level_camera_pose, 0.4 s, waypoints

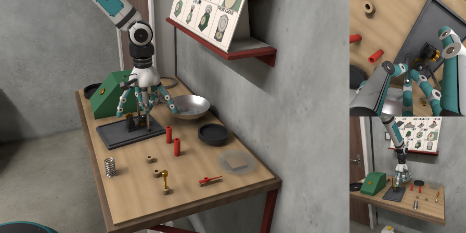R -98 494 918, 3 100 -2, -7 2 100, 7, tips 0 -13 146, 89 -29 145, 7 8 147, -7 9 146, -91 -30 145. Base. Camera 604, -1 50 87, 100 1 0
R475623480503600498493502600007t500500500i500500500m500500500r500500500l500500500 B500500500

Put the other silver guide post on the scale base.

R475622480503600499493502600027t500489500i513496492m507511499r494509500l487496492
